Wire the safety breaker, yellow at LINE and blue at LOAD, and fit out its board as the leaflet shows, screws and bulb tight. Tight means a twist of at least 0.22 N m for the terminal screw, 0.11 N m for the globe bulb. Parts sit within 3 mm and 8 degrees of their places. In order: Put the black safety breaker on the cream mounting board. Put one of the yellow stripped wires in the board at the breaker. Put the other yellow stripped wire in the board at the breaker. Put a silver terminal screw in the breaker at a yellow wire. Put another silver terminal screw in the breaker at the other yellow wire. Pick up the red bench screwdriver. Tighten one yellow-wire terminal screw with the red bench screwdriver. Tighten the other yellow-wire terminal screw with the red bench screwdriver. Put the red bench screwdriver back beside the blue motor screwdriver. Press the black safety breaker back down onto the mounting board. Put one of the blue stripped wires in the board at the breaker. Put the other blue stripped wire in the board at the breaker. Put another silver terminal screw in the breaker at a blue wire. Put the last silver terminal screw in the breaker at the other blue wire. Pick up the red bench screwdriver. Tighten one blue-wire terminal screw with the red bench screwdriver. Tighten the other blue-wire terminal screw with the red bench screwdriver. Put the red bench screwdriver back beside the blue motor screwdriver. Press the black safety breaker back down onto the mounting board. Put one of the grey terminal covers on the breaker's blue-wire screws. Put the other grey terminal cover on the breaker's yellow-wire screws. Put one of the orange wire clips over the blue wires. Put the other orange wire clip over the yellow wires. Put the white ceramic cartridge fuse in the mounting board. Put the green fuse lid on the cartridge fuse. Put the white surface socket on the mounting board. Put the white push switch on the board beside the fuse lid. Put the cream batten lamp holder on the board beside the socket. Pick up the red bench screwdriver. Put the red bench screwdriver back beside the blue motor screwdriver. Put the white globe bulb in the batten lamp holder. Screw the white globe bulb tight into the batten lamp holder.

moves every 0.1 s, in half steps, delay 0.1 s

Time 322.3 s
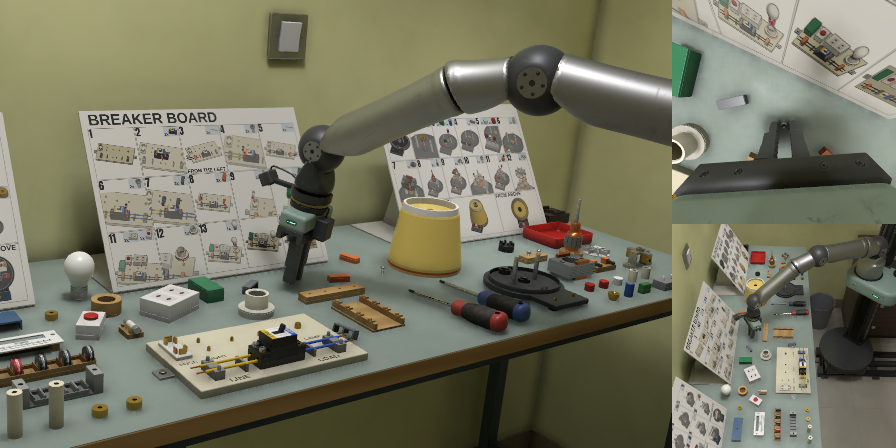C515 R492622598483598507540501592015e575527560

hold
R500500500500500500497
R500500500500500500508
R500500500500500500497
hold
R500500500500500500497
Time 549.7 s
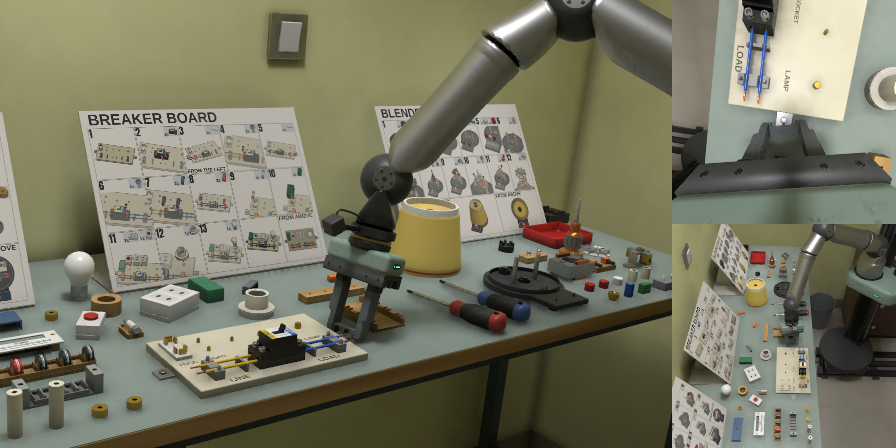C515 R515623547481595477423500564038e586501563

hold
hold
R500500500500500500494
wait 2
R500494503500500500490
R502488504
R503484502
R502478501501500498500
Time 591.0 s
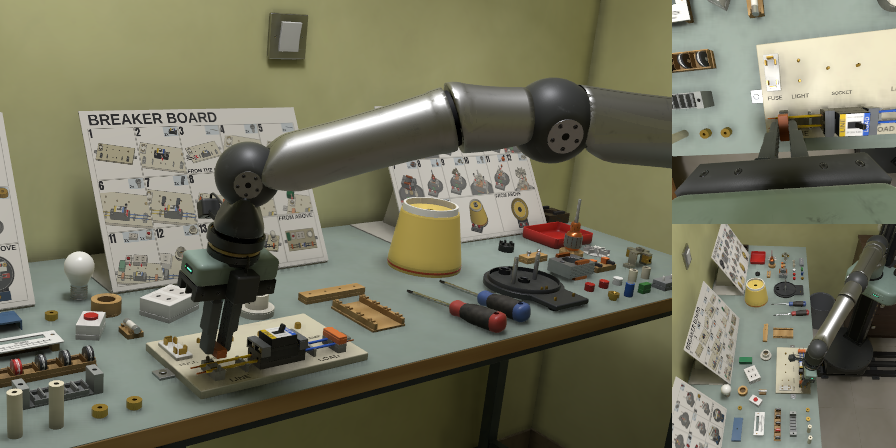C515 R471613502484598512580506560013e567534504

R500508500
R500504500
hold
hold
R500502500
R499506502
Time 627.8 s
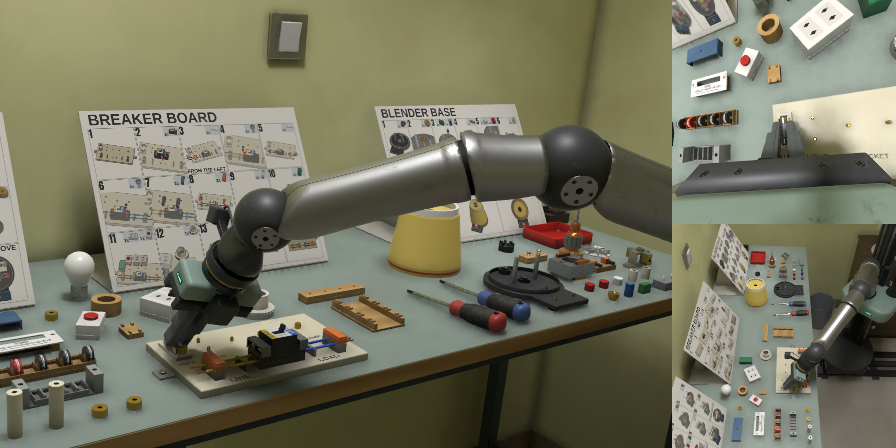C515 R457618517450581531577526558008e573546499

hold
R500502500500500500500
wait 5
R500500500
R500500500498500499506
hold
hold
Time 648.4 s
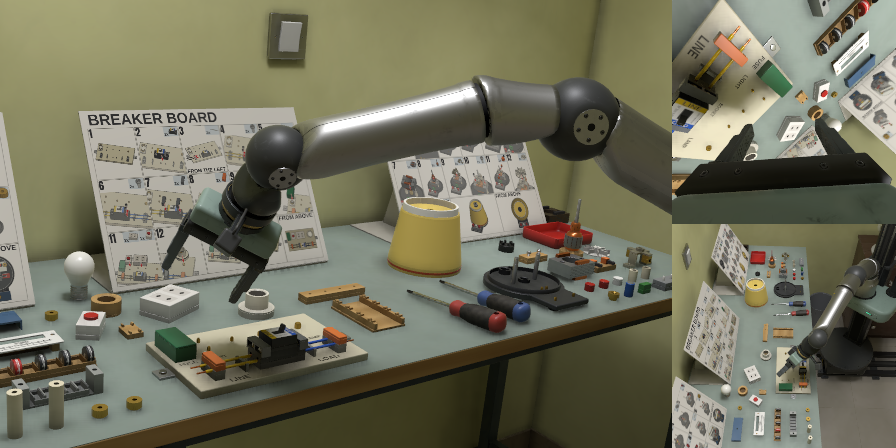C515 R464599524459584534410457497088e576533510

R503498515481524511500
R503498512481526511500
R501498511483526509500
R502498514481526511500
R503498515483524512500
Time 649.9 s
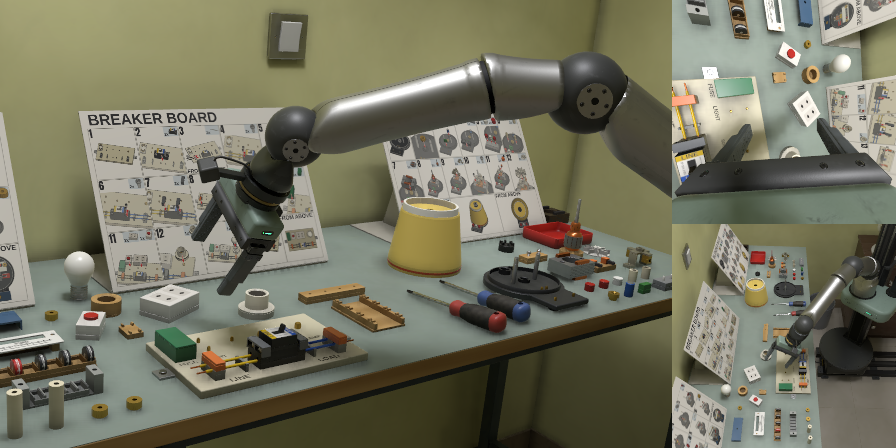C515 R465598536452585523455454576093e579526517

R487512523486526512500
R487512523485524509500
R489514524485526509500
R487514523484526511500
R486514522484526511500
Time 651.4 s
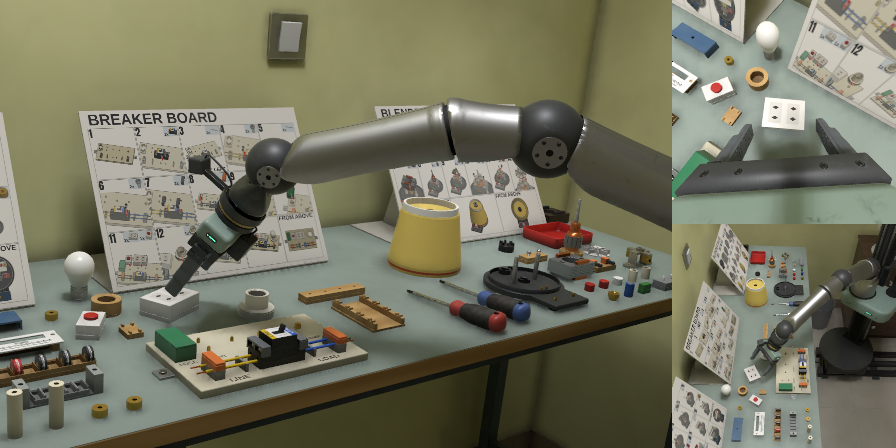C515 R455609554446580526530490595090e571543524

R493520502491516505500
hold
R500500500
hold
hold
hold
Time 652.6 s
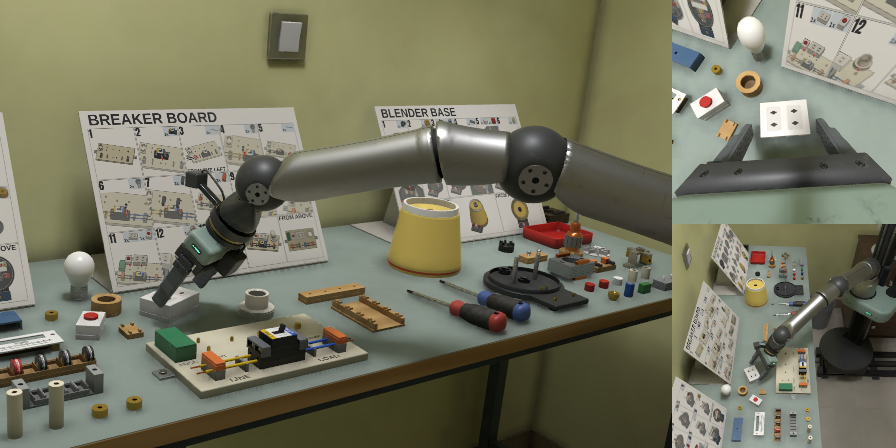C515 R451615555446580527544500590090e569551525

R496510505
R496508505
R495508504
R493510502
R495510504
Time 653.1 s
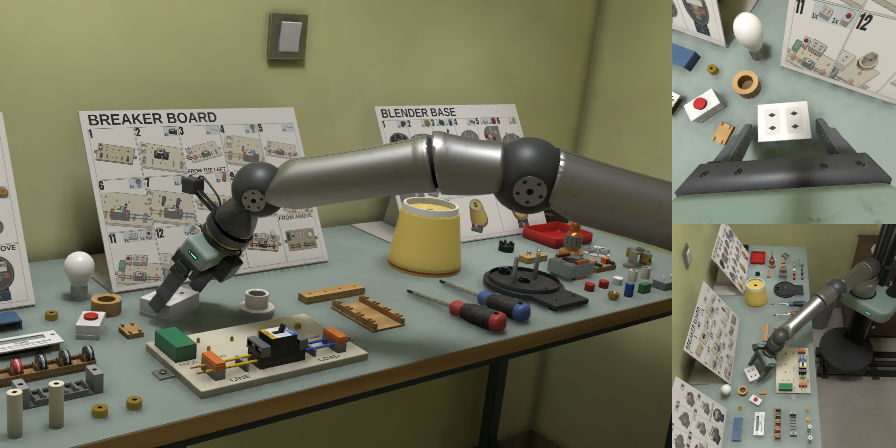C515 R450618556446580527544500590090e568555526

R495510504
R493510502
R493510502
hold
hold
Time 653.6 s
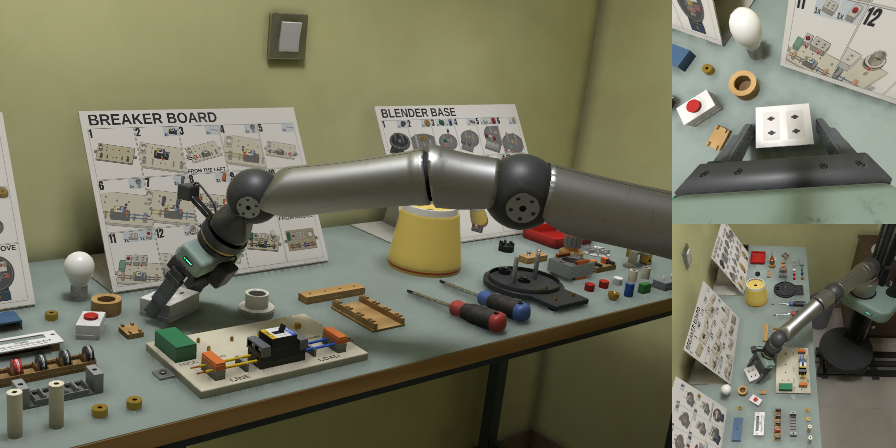C515 R448621557446580527544500590090e567561528

R500498500499500502500
R500500500
hold
R500500500500500500460
R500500500500500500460
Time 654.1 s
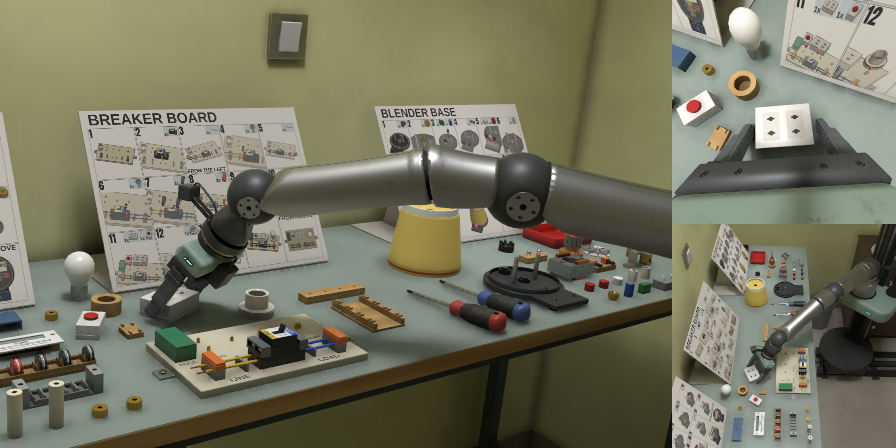C515 R448621557446580526544500590089e567561528

R500500500500500500460
R500500500500500500490
R500500500500500500490
R500500500500500500490
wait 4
R501488498
R504478498
R506474499
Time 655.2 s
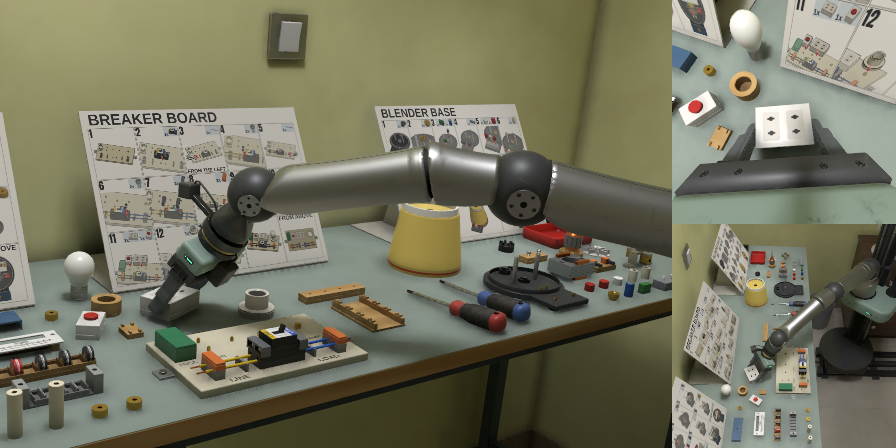C515 R448619557446580526544500590074e567560528

R508476496
R522476481501510498500
R536474467501520498500
R543476460500524500500
R548478461500524500500
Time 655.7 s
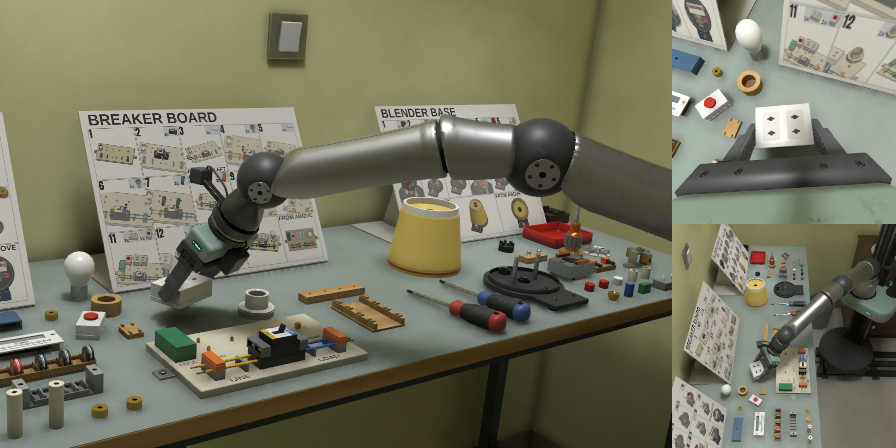C515 R454613552449580531552500585074e570548521

R549486459501524498500
R550494458501526498500
R550498458501526498500
R551496456500526500500
R551498456500526500500
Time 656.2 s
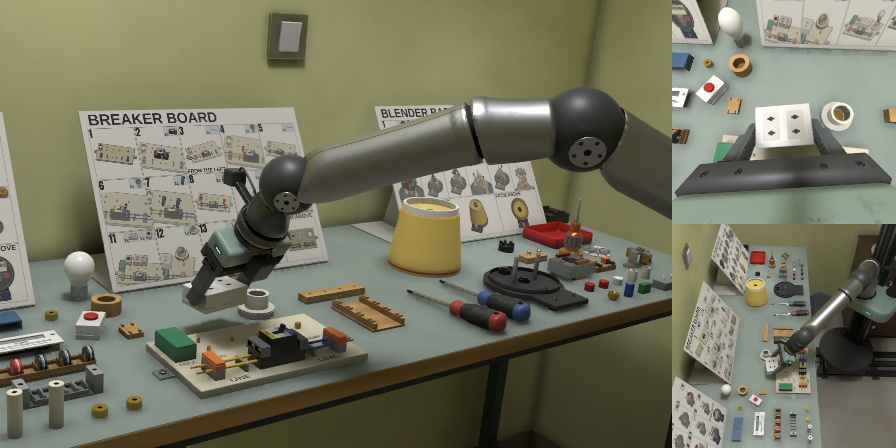C515 R467610542456580542569500572074e576536504

R547500458501524498500
R533508470501516498500
R517514485
R509516492
R509516492
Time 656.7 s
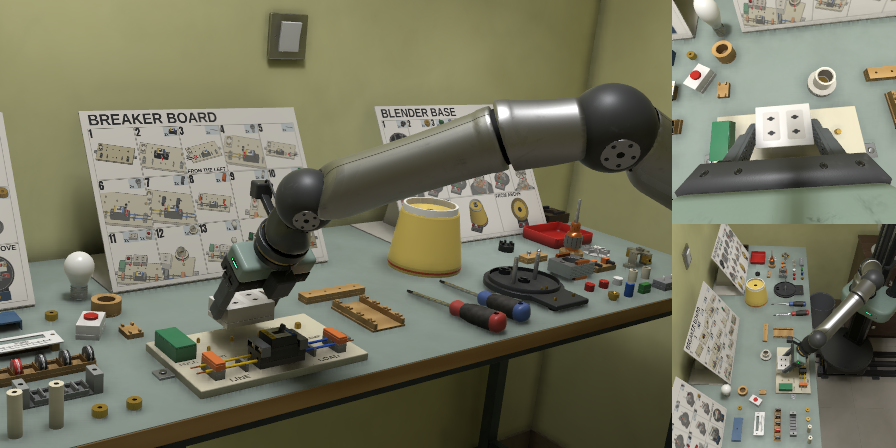C515 R477612533464580549580500560074e581533492

R509516492
R508514493
R505508496
hold
hold
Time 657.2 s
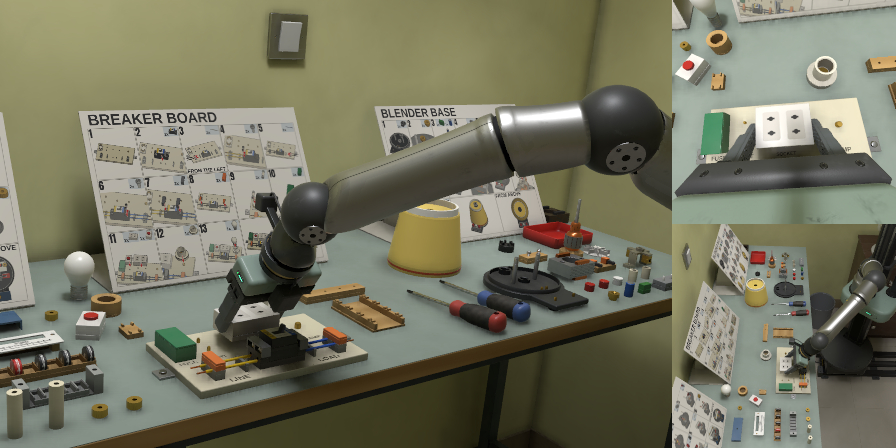C515 R479615531464580549580499560074e581533490

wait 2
R500502500
R501504498
R501506498
R498504499
R498504499
R500504500
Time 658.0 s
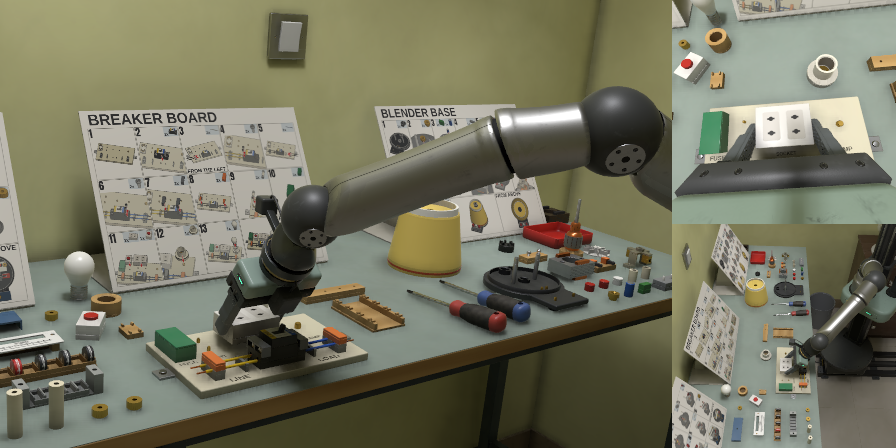C515 R479616531464580549580499560074e581533489

hold
R501504498
hold
R501506498
R498506499
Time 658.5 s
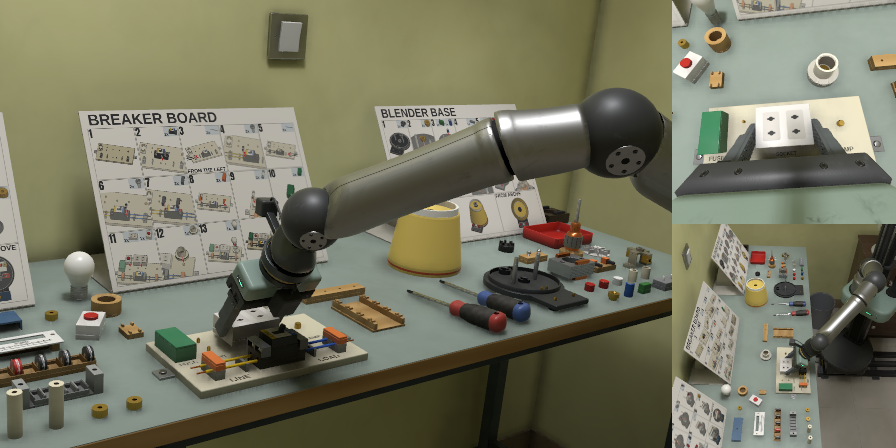C515 R479616531464579549580500560074e581534489

R500500500500500500500
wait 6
R498500499
R497500500
hold
R497502500
hold
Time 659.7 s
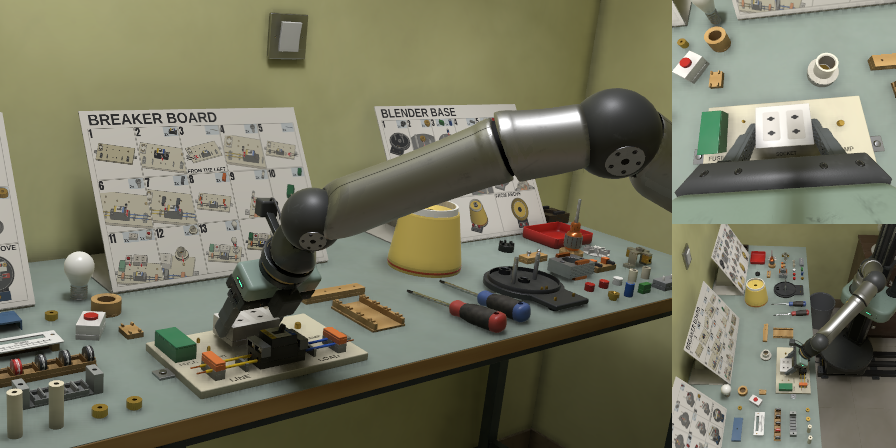C515 R479617531464580549580499560074e581534489

R497504500
hold
R497506500
R499508502
R500500500
R499500502
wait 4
R497500500500500500500
hold
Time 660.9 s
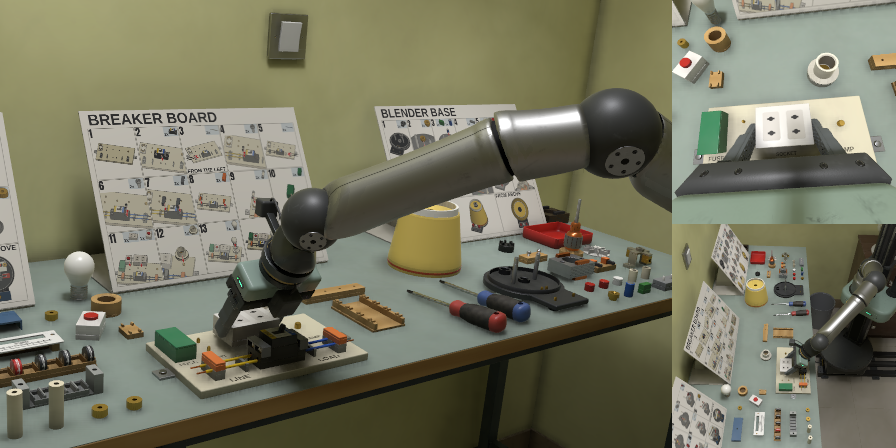C515 R479617531464580549580500560074e581534489

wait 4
R499502502
hold
R500504500
hold
R499506502
hold
R499508502
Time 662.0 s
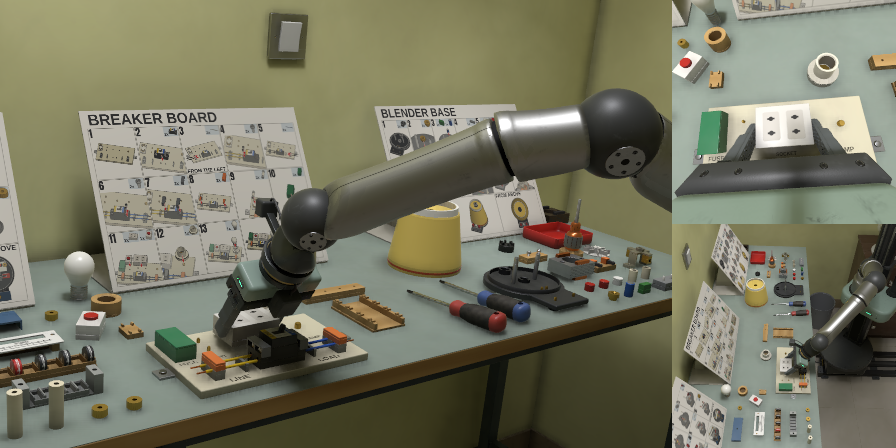C515 R479617531464579549580500560074e581534489

R499510502
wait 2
R499510502
R499512502
hold
R499514502
hold
R499516502
hold
R499518502
R500502500
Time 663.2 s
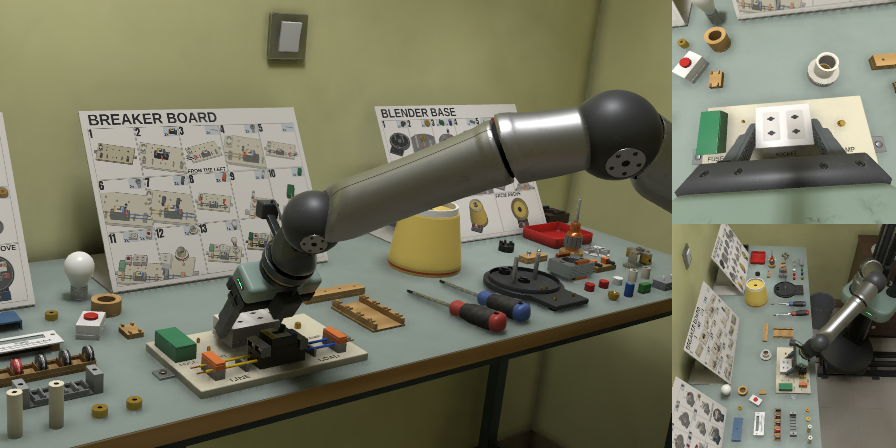C515 R479617531464579549580500560074e581534489

hold
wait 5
R500500500
R500502500
hold
R500504500
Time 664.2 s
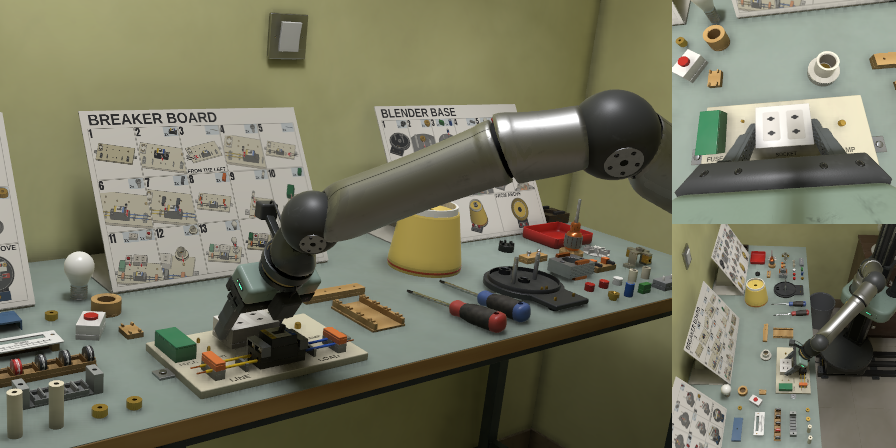C515 R479618531464580549580500560074e581534489

R500506500
hold
hold
R500508500
hold
R500510500
hold
R500512500
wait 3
R498508499
R498506499
R498502499
R498500499498500499514
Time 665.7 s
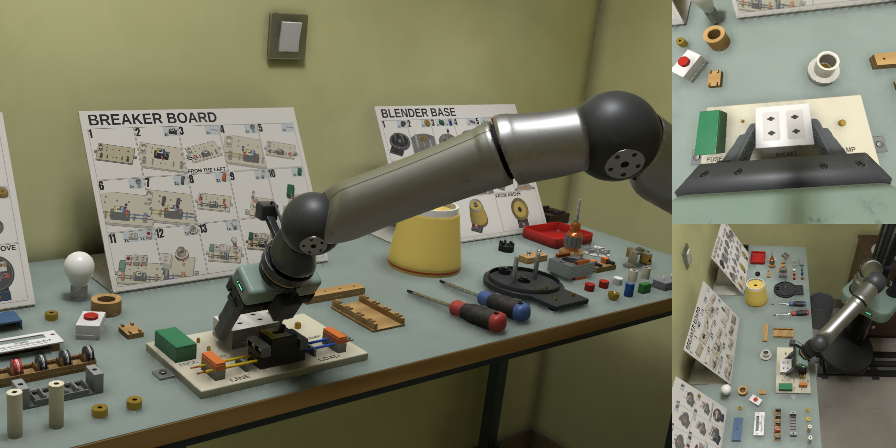C515 R479618531464579549580500560074e581535489

R498500499498500499511
hold
hold
R500498500
R501490498
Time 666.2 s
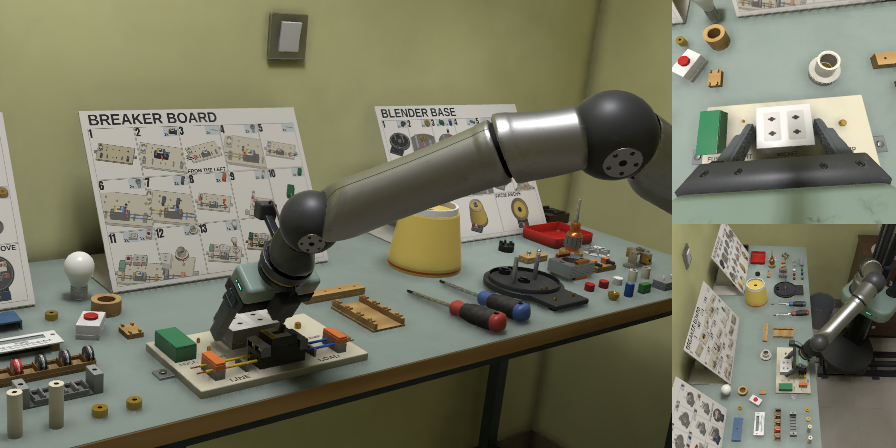C515 R479618531464580548580500560085e581534489

R501482498
R501478498
R501478498
R502478497
R501478498
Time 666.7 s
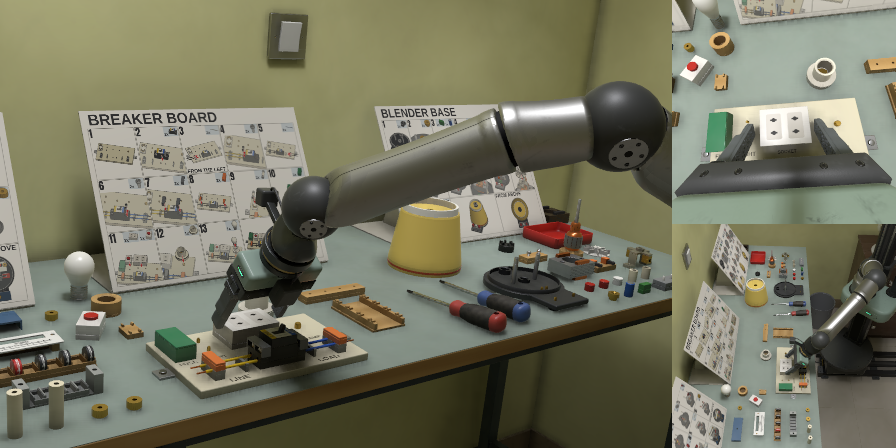C515 R479613531464580548580500560085e582532490

hold
R500496500
hold
hold
R496496499491510508492
R488492499484520518500
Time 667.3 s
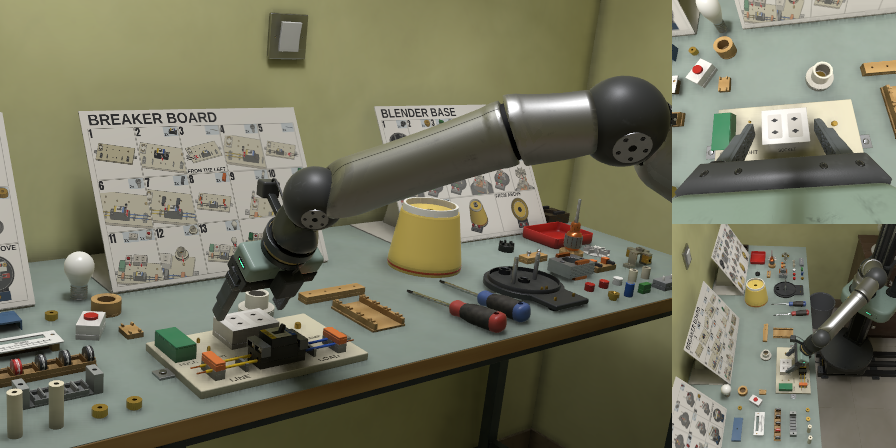C515 R479610530464580548580500560085e583530490

R486488499481522518500
R484486495481522518500
R485486496480524520500
R486486495480524520500
R485486496480522520500
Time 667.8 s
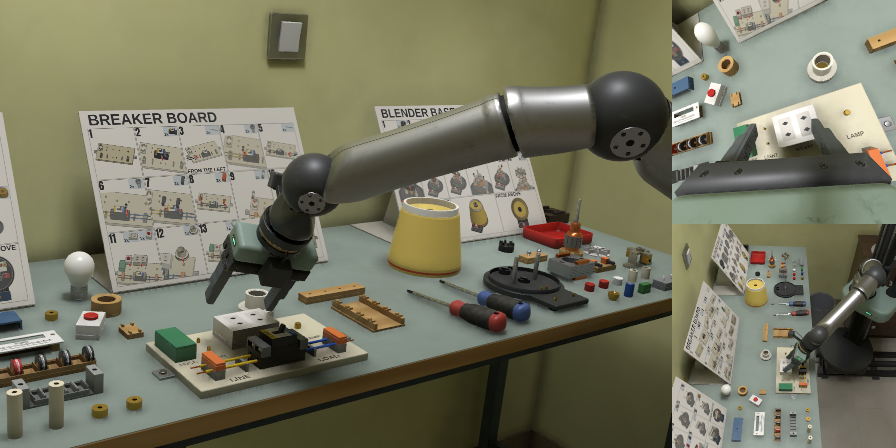C515 R476607530460581542589523540077e583529492

R484486498481522518500
R484486498481522518500
R485488496480522520500
R487486497480522520500
R486488499479522517491
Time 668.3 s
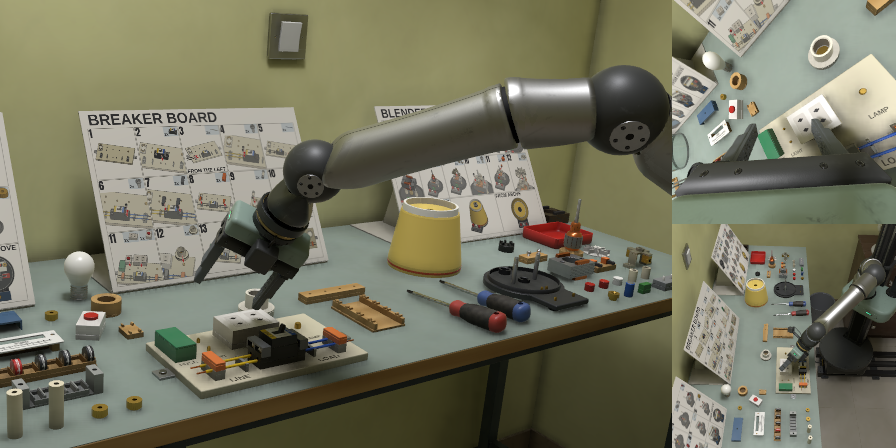C515 R472603529453581536588545514077e583527493

R483494499478522516500
R479500501476520515500
R477504500475516513500
R474502500475516513500
R476502502476518515500
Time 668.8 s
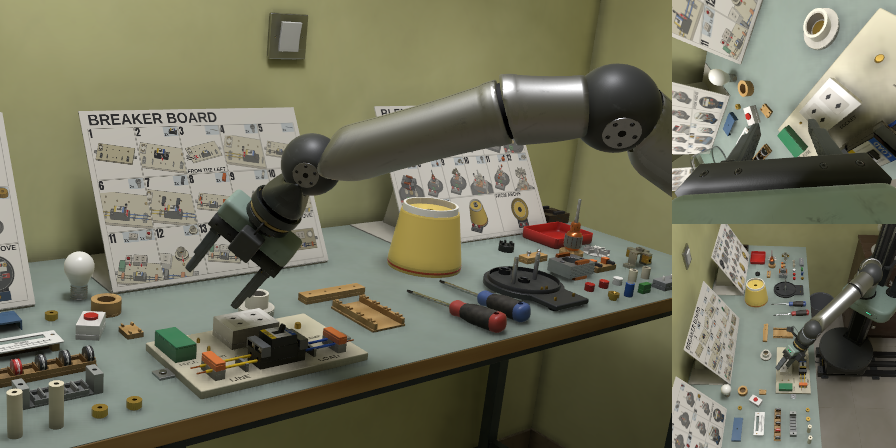C515 R467602529449581529582556488068e582528497

R476502502476518515500
R477500500475518513500
R478502503475518513500
R477502500476516515500
R476500502476516515500
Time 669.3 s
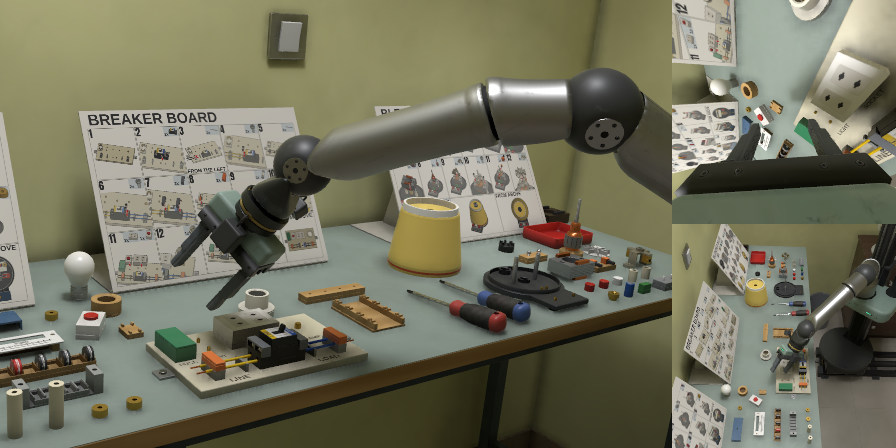C515 R461602530442579519568560458068e579530502

R477500500475518513500
R476502502475518513500
R477502500475518513500
R476502502476518515500
R478500503476518515500
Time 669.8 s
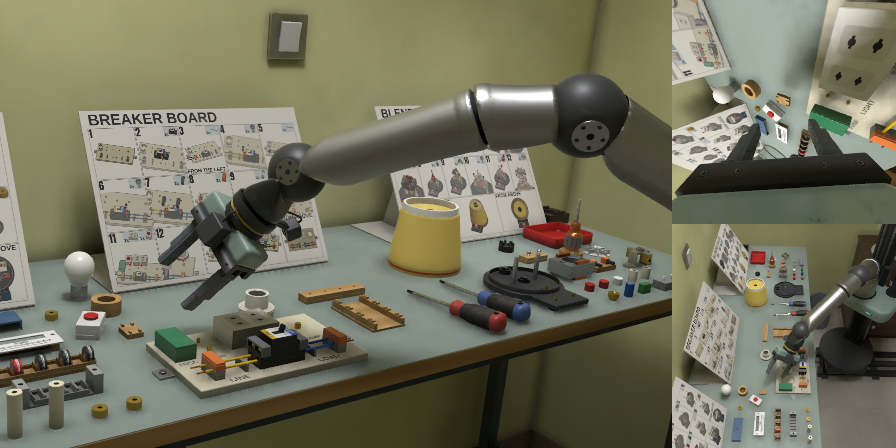C515 R455603530435575512553556436068e577532507

R476502505475516513497
R470506507473516512507
R462512506470514512500
R461514505470512512500
R461512508470514512500
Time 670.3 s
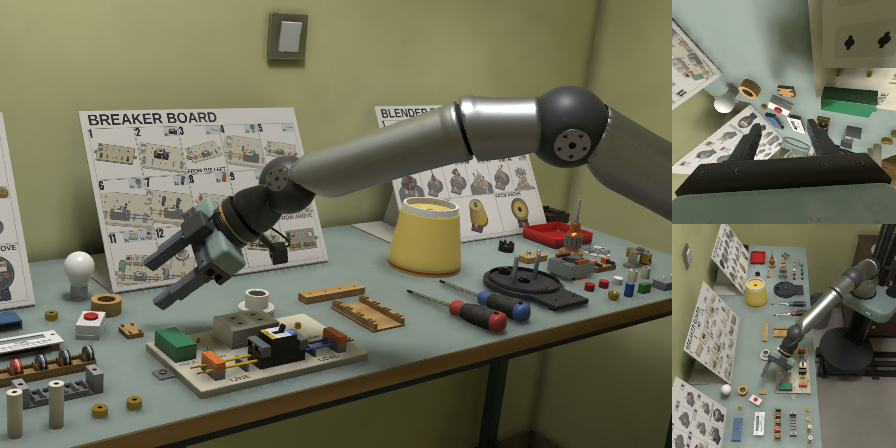C515 R447604531428569505535543417065e574537514

R460512507470514512500
R458512508470514512500
R458512508470512512500
R461512508470512512500
R471516505477510507500
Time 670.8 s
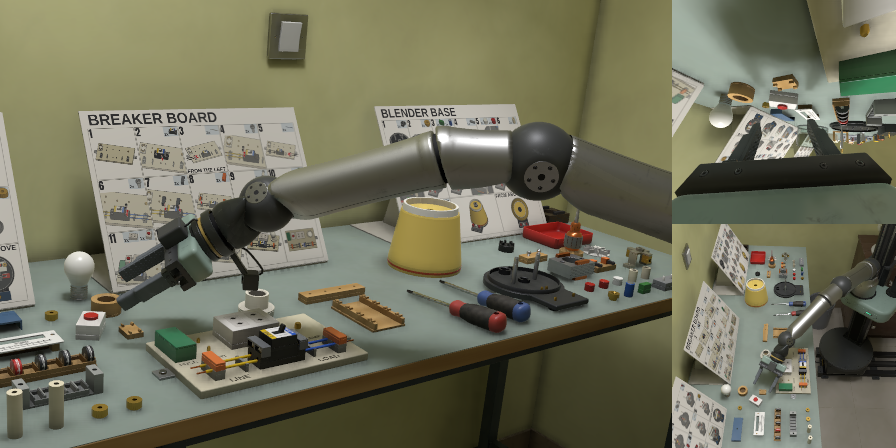C515 R435609533420560496518517403065e569551522

R480522500485508506500
R484526498489506504500
R484524501490506503500
R490514500493504502500
hold
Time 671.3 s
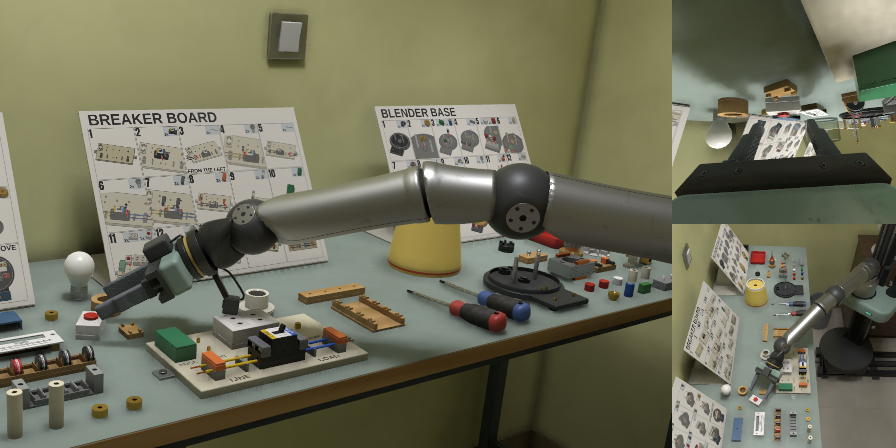C515 R430614534417555493510503401065e566565525

hold
R500502500
hold
R500506500
R499510502
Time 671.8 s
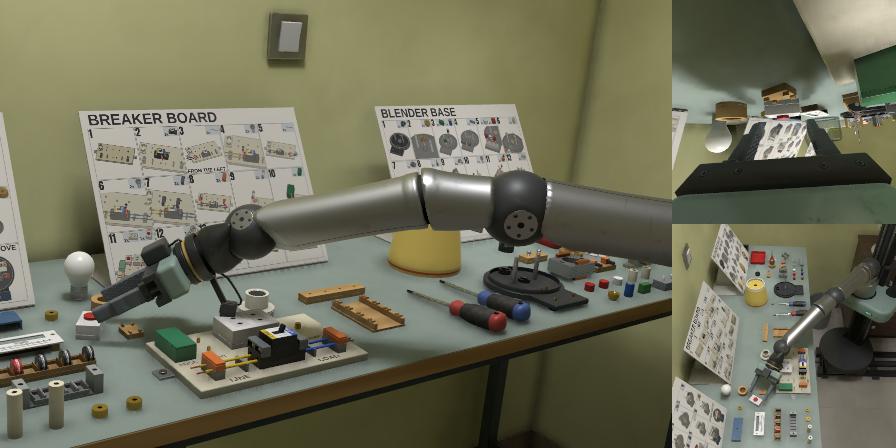C515 R429615534416554493509501400065e566566525

R497510500
R497510500
R498512499
R499512502
R499510502
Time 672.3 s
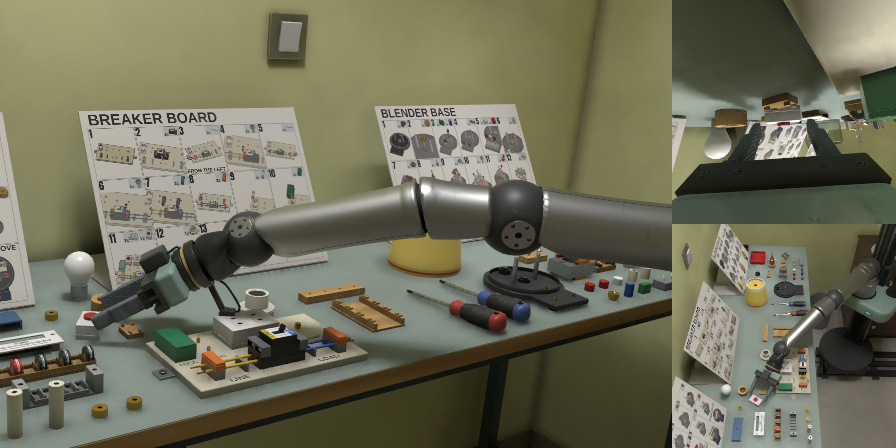C515 R429618534416554493509501400065e566570526

R497512500
R498512499
R500512497
R498506499
hold
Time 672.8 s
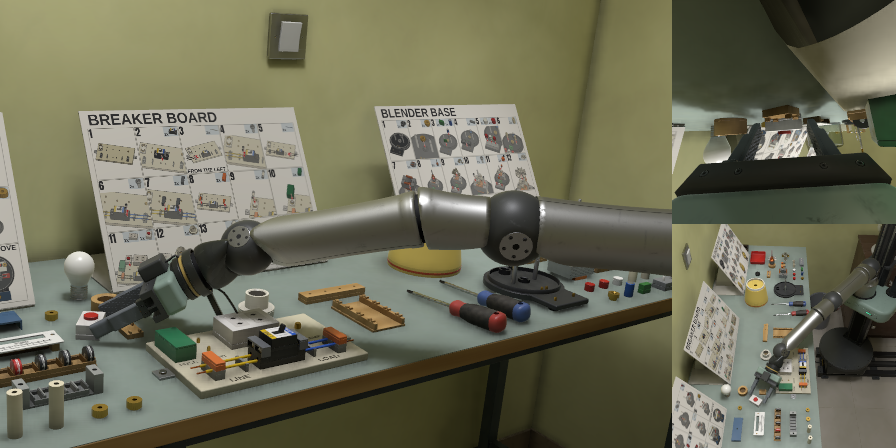C515 R428621534416554493509501400065e566573526

hold
R500500500500500500496
hold
R500500500500500500496
R500500500500500500496
